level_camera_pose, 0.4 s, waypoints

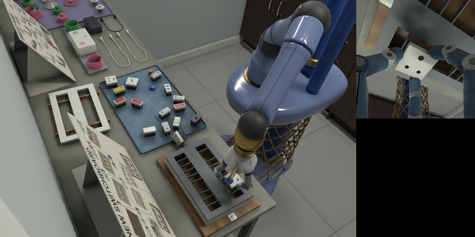R 207 833 515, -2 100 1, -51 -2 86, 44, tips 0 -27 146, 27 14 146, -30 15 146. Base. Camera 927, 3 74 67, 100 -5 0
R552708379498600501449498586044t500500500i500500500m500500500 B500500500

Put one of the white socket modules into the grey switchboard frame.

R552709379498600500450499586029t500505498i489495497m510496497
